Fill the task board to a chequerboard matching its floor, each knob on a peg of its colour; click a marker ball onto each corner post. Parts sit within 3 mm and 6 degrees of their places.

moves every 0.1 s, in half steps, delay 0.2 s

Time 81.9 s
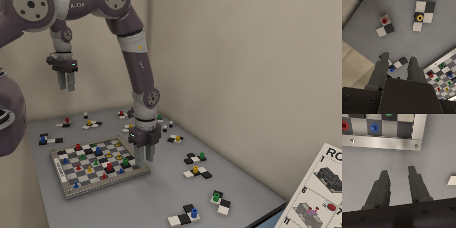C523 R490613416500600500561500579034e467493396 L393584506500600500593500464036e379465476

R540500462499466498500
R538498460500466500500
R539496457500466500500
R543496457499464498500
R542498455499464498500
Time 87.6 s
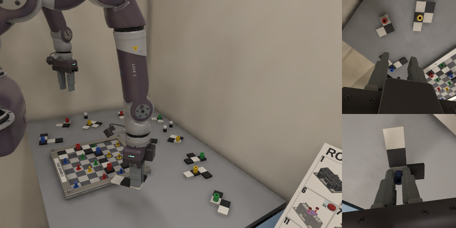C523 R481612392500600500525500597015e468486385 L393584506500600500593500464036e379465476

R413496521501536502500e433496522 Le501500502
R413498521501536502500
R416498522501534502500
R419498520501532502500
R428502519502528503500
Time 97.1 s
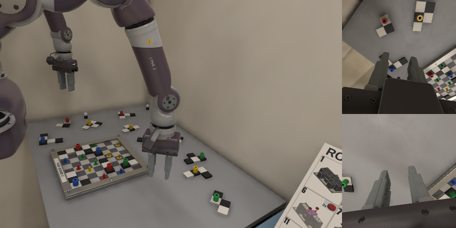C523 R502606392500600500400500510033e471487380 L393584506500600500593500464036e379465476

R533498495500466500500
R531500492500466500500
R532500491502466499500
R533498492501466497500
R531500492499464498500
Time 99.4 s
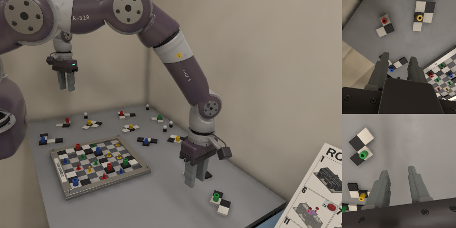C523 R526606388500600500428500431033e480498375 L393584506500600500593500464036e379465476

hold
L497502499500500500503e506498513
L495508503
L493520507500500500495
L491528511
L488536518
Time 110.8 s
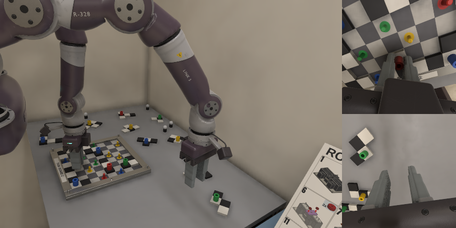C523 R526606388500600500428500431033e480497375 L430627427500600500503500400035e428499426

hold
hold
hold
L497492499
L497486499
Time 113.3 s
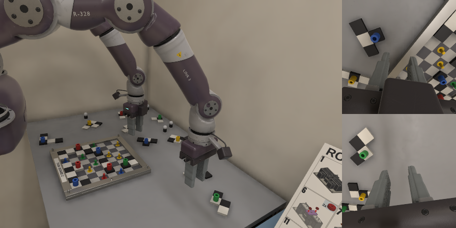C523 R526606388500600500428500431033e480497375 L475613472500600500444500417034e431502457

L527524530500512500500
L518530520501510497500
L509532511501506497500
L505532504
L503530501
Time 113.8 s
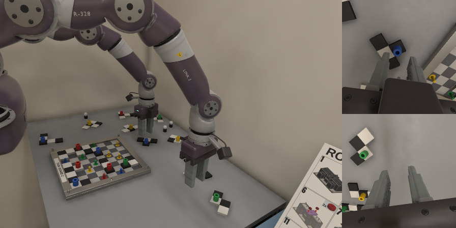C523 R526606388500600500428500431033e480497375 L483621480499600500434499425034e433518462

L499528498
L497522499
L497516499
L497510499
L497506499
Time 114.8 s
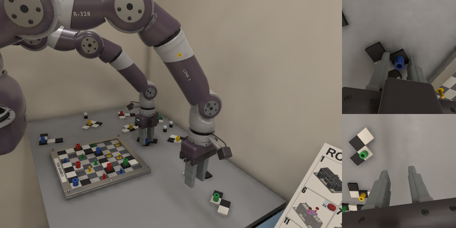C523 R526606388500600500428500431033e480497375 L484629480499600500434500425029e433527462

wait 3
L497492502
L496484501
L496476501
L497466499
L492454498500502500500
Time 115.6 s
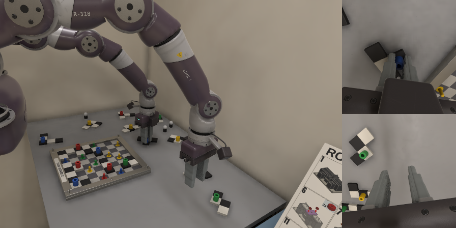C523 R526606388500600500428500431033e480497375 L484627480500600500434500425016e433524462

L483448492500506500500
L466448482500512500500
L450452471498518501500
L436464461499524503500
L429480454499526503500
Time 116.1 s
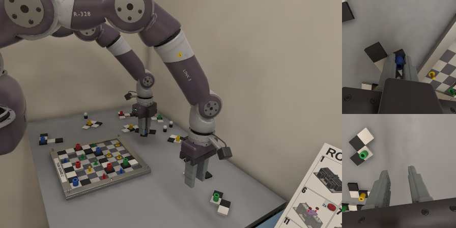C523 R526606388500600500428500431033e480497375 L479615477501600500429501429016e431506460

L425490451498528501500
L424494450498530501500
L423498448499530503500
L421498449499528503500
L422498451498528501500
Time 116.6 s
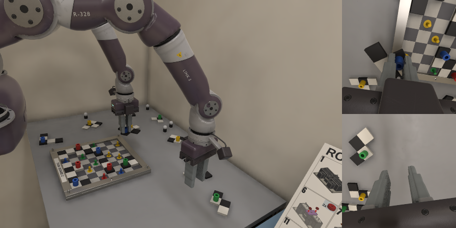C523 R526606388500600500428500431033e480497375 L460611464500600500413500450016e426492454

L422498451498530501500
L422500451499530503500
L422502451499528503500
L426500453498526501500
L431498457498526501500
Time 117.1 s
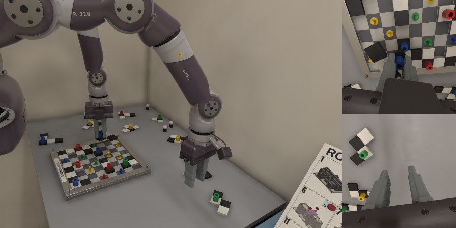C523 R526606388500600500428500431033e480497375 L439611450499600500403499476016e422486446

L436500461498524501500
L442506464500520500500
L451512470500518500500
L460516476498516501500
L468522480498512501500
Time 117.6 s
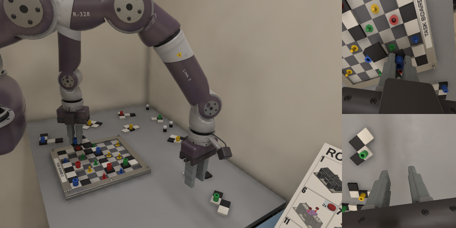C523 R526606388500600500428500431033e480497375 L423612440499600500400499497016e420485439

L477524487500508500500
L486522493
L492518496
L497512499
L498508501
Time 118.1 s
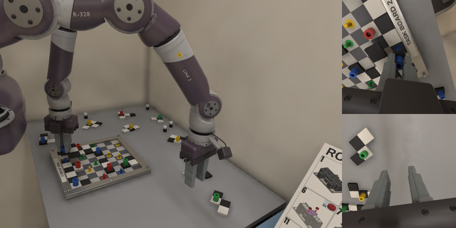C523 R526606388500600500428500431033e480497375 L416618435498600500400498507016e422492435

hold
hold
L498498501
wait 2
L497500499
L499502498
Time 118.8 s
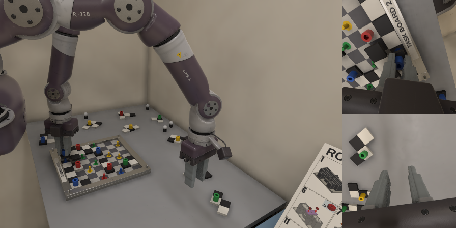C523 R526606388500600500428500431033e480497375 L416620435498600500400498507016e423493435

L500504500
L498504501
L498506501
L498506501
L498506501
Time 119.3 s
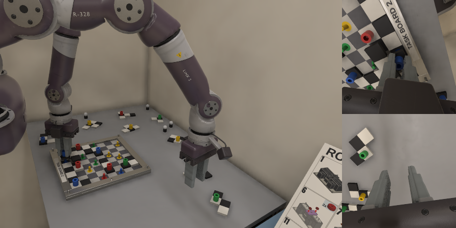C523 R526606388500600500428500431033e480497375 L416622435498600500400498507016e424495435

L497504499
L497504499
L497506499
L497504499
L498502501
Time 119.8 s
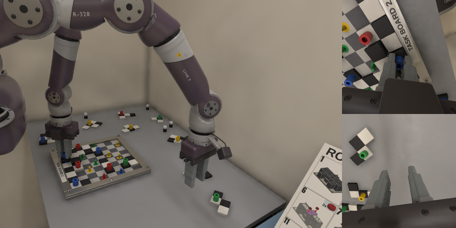C523 R526606388500600500428500431033e480497375 L416623435498600500400498507016e424497435

hold
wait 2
L497500499
L496502501
L496504501
L496506501
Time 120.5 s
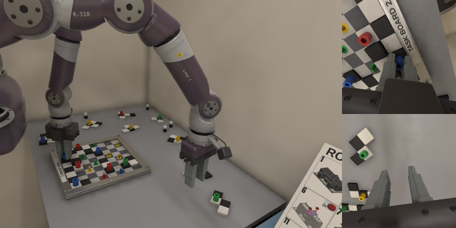C523 R526606388500600500428500431033e480497375 L416624435498600500400498507016e425498435

L496506501
L498504501
L498504501
L497504499
L497504499
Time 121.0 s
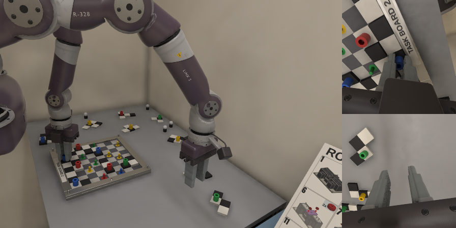C523 R526606388500600500428500431033e480497375 L416626435498600500400498507016e425499435

hold
hold
L498502501498500501518
hold
L498500501500500500500
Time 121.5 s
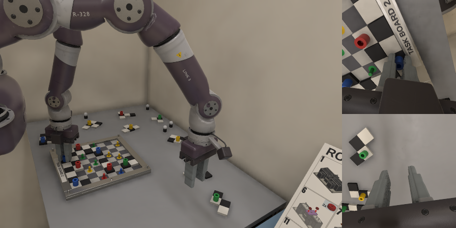C523 R526606388500600500428500431033e480497375 L416627435499600500400499507021e425500435

hold
L496498501
hold
hold
hold
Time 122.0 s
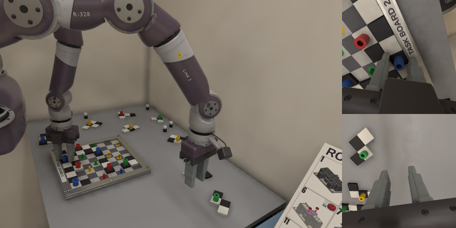C523 R526606388500600500428500431033e480497375 L416627435498600500400498507034e426501435

L497492499
L497486499
L497476499
L496468501
L492460506500496500500
L481456515500490500500
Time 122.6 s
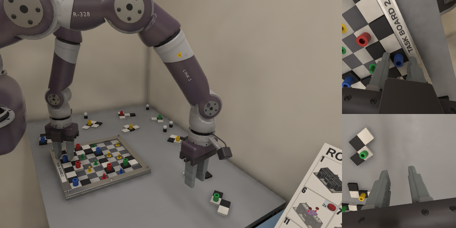C523 R526606388500600500428500431033e480497375 L416623435499600500400499507034e424495435

L465462530500482500500
L451472542500474500500
L444484549500470500500
L440492554502468499500
L441498553502466499500
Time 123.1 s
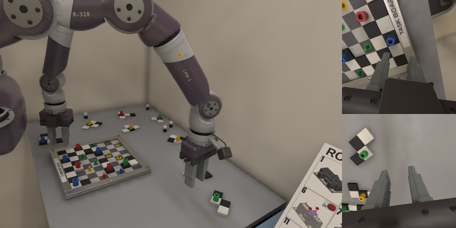C523 R526606388500600500428500431033e480497375 L407613442499600499400499490034e417487447

L442500550503466501500
L443500547501470502500
L446500545503472501500
L449504543503472501500
L454510540503474501500
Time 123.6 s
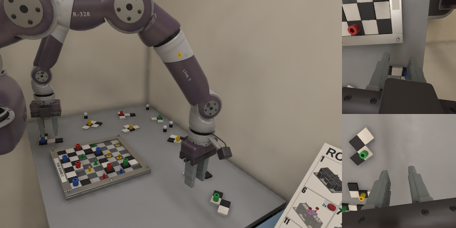C523 R526606388500600500428500431033e480497375 L392613456500600499408499461034e406489470

L459516539501476502500
L462520537501480502500
L467526529503484501500
L474532519503486501500
L486534512
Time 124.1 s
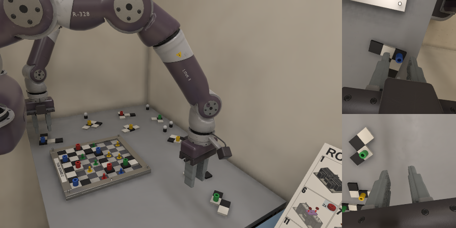C523 R526606388500600500428500431033e480497375 L382616466500600499418500443034e393493484

L495532503500498500500
L497528499500498500500
L497524499
L500518500
L499514498
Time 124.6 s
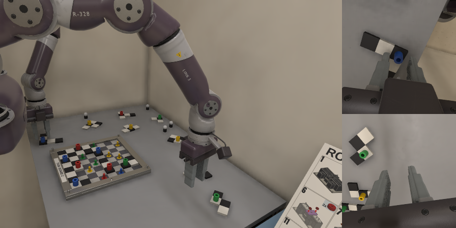C523 R526606388500600500428500431033e480497375 L378626469500600500422500437034e390504491

L497510499
L497506499
hold
hold
L498498501500500500466
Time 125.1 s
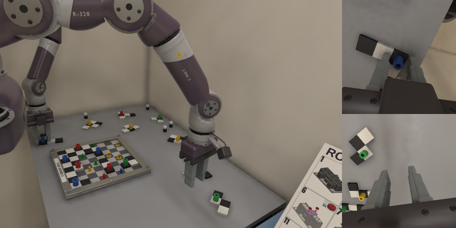C523 R526606388500600500428500431033e480497375 L378629469500600500422500437034e390507491

hold
hold
hold
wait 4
L499498496
hold
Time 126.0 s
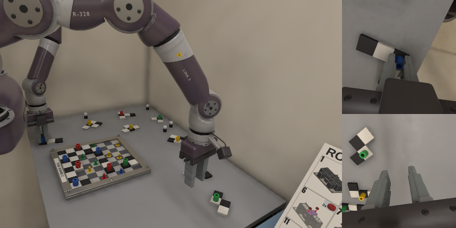C523 R526606388500600500428500431033e480497375 L378629469500600500422500437015e390507491

hold
hold
L498494501
L499486498
L501474497
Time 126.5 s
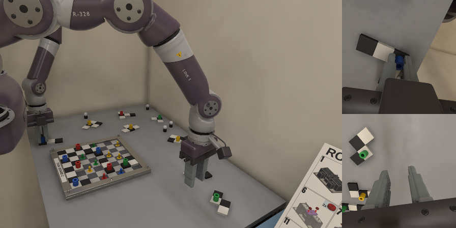C523 R526606388500600500428500431033e480497375 L379629469500600500422500437015e390507491

L502462496
L508452494
L518448491
L538450482500498500500
L556456473500496500500
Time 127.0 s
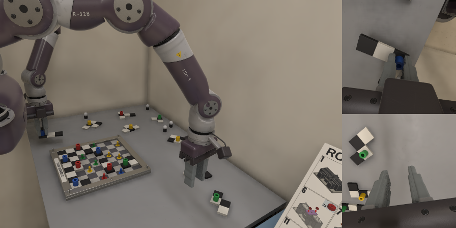C523 R526606388500600500428500431033e480497375 L381618468500600500422500437015e392494486

L570472464499496498500
L578488458499496498500
L581496456499496498500
L581498456499494498500
L581498459498494497500
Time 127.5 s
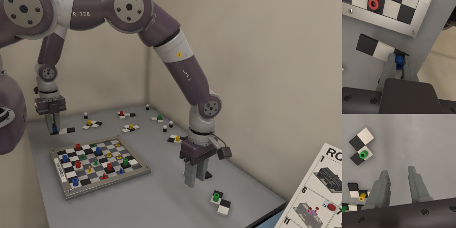C523 R526606388500600500428500431033e480497375 L400612458499600501425500434015e410485462

L580498457496496498500
L580498457497496499500
L582496458499494498500
L582496458
L583496459499496498500
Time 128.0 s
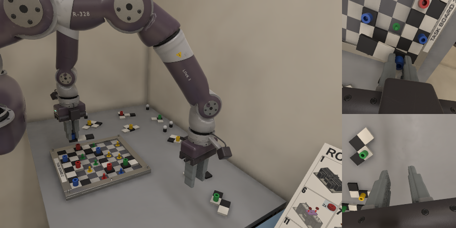C523 R526606388500600500428500431033e480497375 L423611446499600500428500430015e418484445

L583500462500494500500
L585502461
L582500460499496498500
L576498459499494498500
L571498463
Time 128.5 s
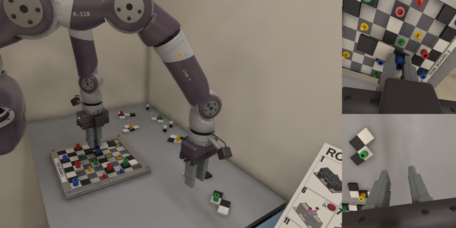C523 R526606388500600500428500431033e480497375 L444611436499600500431499428015e423487436

L565502467499496498500
L555508471
L546512475501498497500
L536518481501498497500
L527522487499498498500
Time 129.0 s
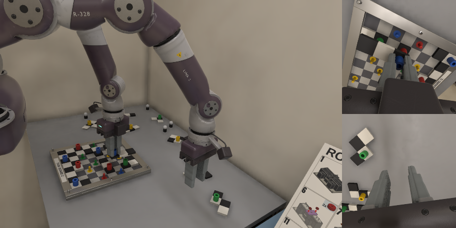C523 R526606388500600500428500431033e480497375 L464613426499600500434500425015e429495428

L516524495
L501522502
L498516504
L497512502
hold
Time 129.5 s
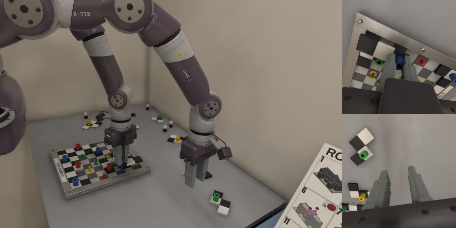C523 R526606388500600500428500431033e480497375 L468619425499600500435499424015e432502428

hold
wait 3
L497498502
hold
L497498502
hold
